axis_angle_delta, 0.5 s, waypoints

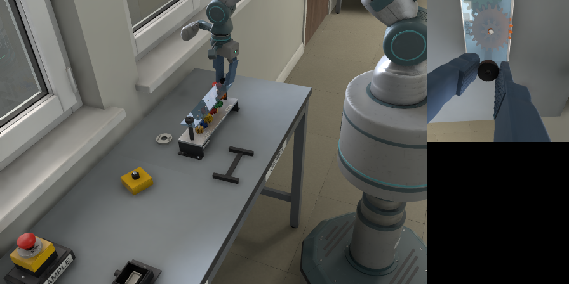R 560 184 129, 9 0 -100, 100 4 9, 25. Base. Camera -342 1108 858, 57 -55 -61, -73 -68 -8

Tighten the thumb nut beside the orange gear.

position: 0.0 -0.3 -0.1; rotation: 0.00 0.01 -1.00 11.7; gripper: 0.0
